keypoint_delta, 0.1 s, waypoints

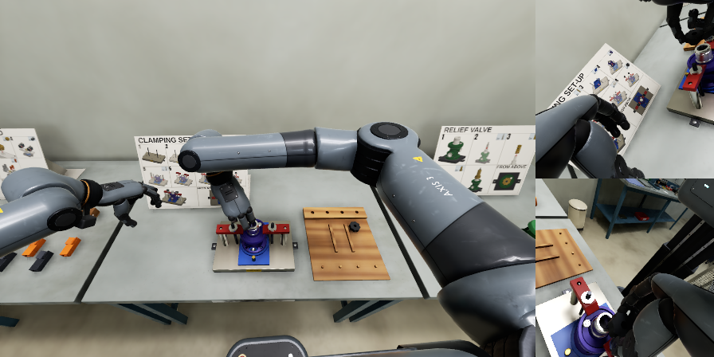R -69 484 314, 4 98 19, 46 16 -87, 29, tips 16 24 123, 26 70 125, 6 68 124, -14 42 56. L -346 468 308, 0 100 0, -47 0 -88, 57, tips 17 -10 124, 27 -84 125, 6 -84 125, -13 -40 67. Base. Head -4 47. Camera 691, 0 73 68, 100 0 0

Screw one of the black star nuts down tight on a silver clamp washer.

R464518490494502487490498518t502521494i499485496m500491497r500499500 L500501499502500504498499496t500501500i500500500m500499500r500500500 B500500500 E495501
